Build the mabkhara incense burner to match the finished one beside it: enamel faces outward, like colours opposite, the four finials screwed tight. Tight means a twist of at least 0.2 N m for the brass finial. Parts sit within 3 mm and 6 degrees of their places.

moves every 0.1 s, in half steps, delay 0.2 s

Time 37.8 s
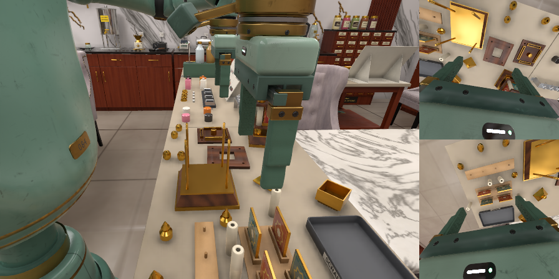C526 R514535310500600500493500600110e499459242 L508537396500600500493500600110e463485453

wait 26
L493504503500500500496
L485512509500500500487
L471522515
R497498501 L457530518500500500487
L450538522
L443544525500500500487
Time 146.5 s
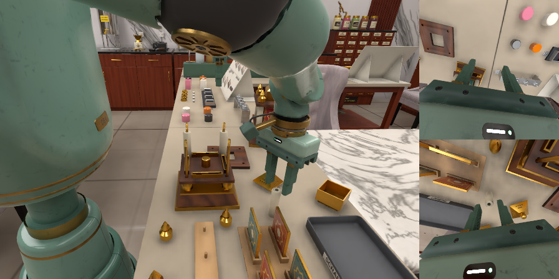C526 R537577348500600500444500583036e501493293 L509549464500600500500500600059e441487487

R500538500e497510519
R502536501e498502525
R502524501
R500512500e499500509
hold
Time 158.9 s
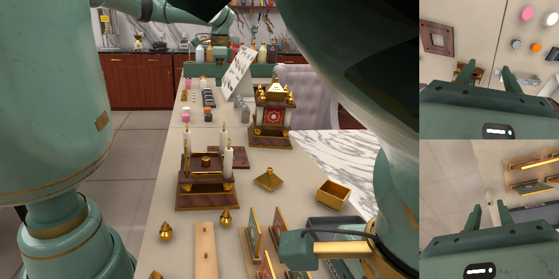C526 R539576278500600500493500600036e488481247 L509549464500600500500500600059e441487487

R500504500
R500510500
R500522500
R503530499
R501534498
R498532499
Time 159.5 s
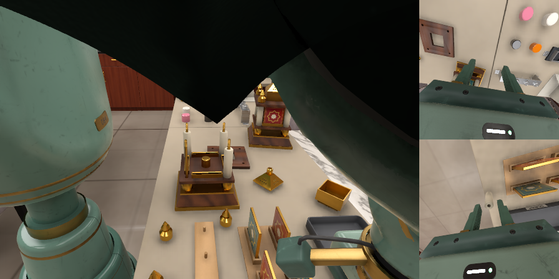C526 R539580278500600500493500600036e488484249 L509549464500600500500500600059e441487487

R498522499
R498514499
hold
hold
hold
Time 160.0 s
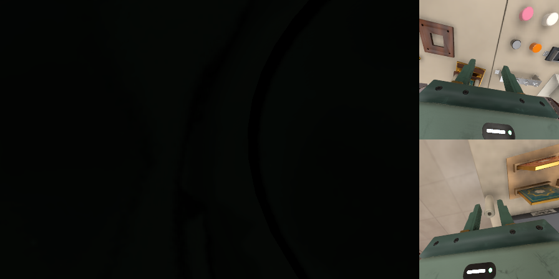C526 R539587278500600500493500600036e489488250 L509549464500600500500500600059e441487487

hold
R498500499500500500477
hold
hold
R500498500
hold
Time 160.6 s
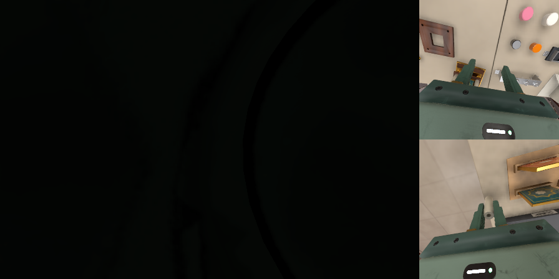C526 R539587278500600500493500600019e489487250 L509549464500600500500500600059e441487487

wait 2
R500488500
R498476499
R498456499
R498440499
R497424501
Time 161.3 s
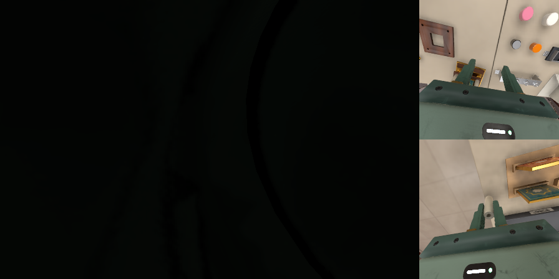C526 R539581278500600500493500600019e488484248 L509549464500600500500500600059e441487487

R493416503
R487422513
R482434527
R473450545
R464462558
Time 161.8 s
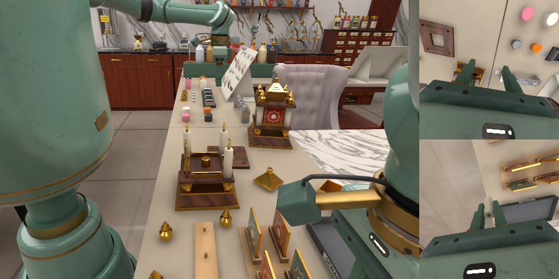C526 R536561281501600500493500600019e485472243 L509549464500600500500500600059e441487487

R457470565
R452474569
R451476571
R453474572
R453472572
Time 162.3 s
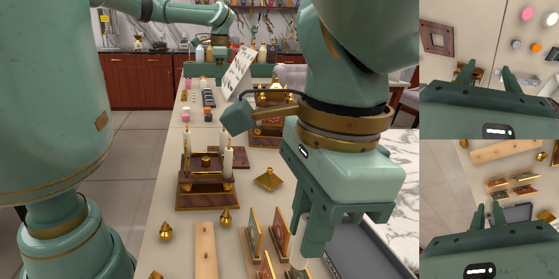C526 R525553299501600500493500600019e486466246 L509549464500600500500500600059e441487487

R451472571
R450474573
R451474571
R451472571
R451472571
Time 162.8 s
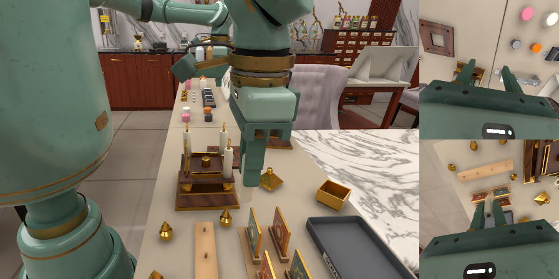C526 R511545319500600500493500600019e492462255 L509549464500600500500500600059e441487487

R451476571
R454482570
R456490574
R457496577
R459496578
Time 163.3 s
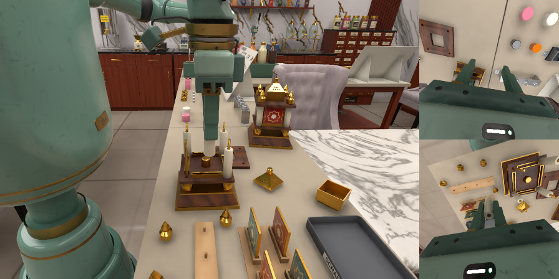C526 R498540339500600500493500600019e499460271 L509549464500600500500500600059e441487487

R459496574
R466504559
R476510544
R487514523
R494516506
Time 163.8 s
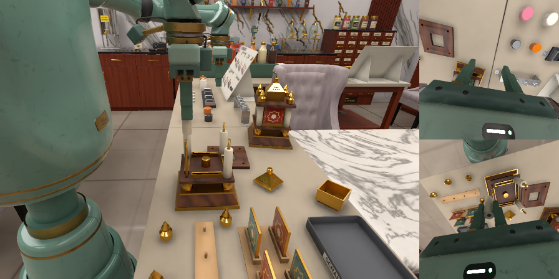C526 R489540357500600500493500600019e502462290 L509549464500600500500500600059e441487487

R498510499
hold
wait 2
R501500498
R504502498
R503504499
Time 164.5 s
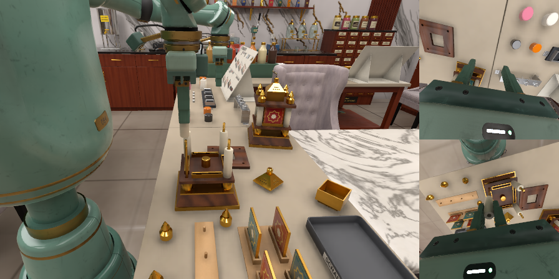C526 R488543358500600500493500600019e502464291 L509549464500600500500500600059e441487487

R500504500
R498506499
R498510499
R500510500
R500510500
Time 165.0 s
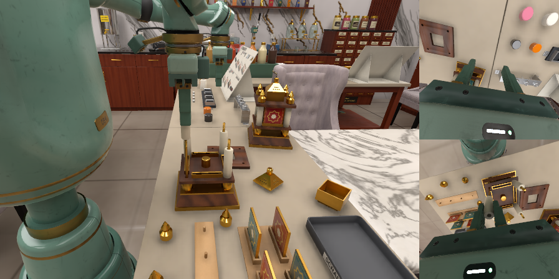C526 R489544357500600500493500600019e503465291 L509549464500600500500500600059e441487487

R498512499
R498512499
R498510499
R498510499
R498510499
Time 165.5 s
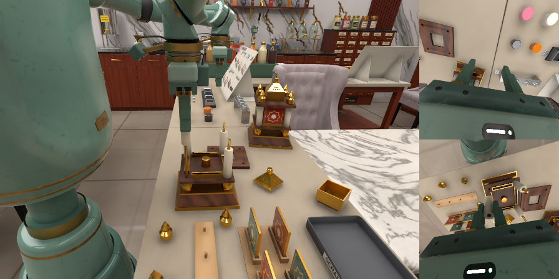C526 R489547358500600500493500600019e503467291 L509549464500600500500500600059e441487487

R500510500
R499512497
R499510497
R498510499
R498510499
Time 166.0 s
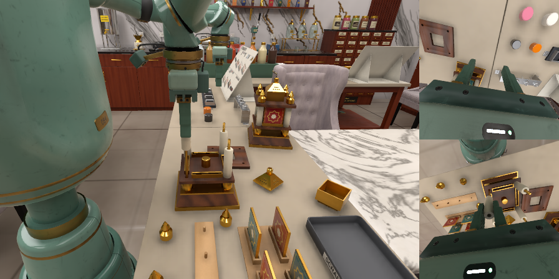C526 R489551358500600500493500600019e503469291 L509549464500600500500500600059e441487487

R500510500
R500510500
R500510500
R500510500
R498510499
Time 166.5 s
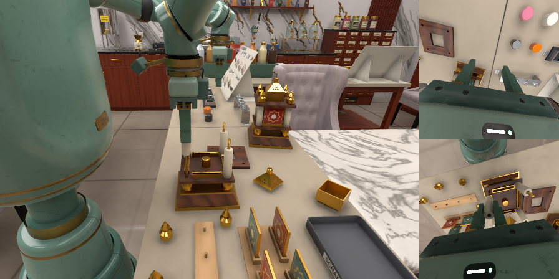C526 R489554358500600500493500600019e503471292 L509549464500600500500500600059e441487487

R498510499
R497510501
R499510502
R500508500
R498510499
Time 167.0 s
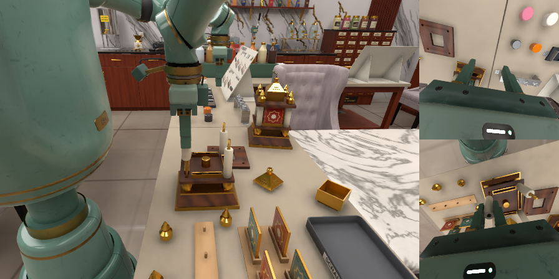C526 R488557358500600500493500600019e503473293 L509549464500600500500500600059e441487487

R497510501
R499510502
R500510500
R498510499
R498510499
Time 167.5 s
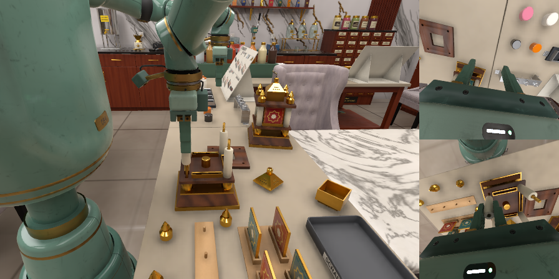C526 R488560358500600500493500600019e503475294 L509549464500600500500500600059e441487487

R497510501
R499510502
R497510501
R497510501
R497510501
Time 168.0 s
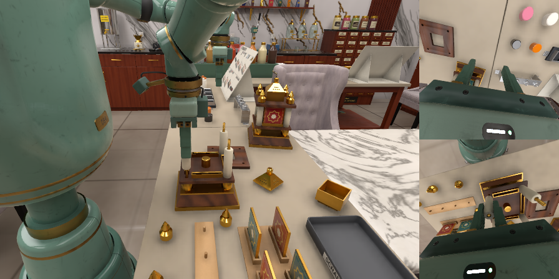C526 R488563358500600500493500600019e503477294 L509549464500600500500500600059e441487487

R500510500
R500510500
R500512500
R500512500
R500510500
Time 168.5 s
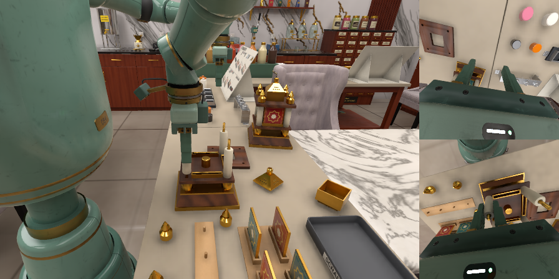C526 R489566358500600500493500600019e503479295 L509549464500600500500500600059e441487487

R500508500
R500508500
hold
hold
R500500500
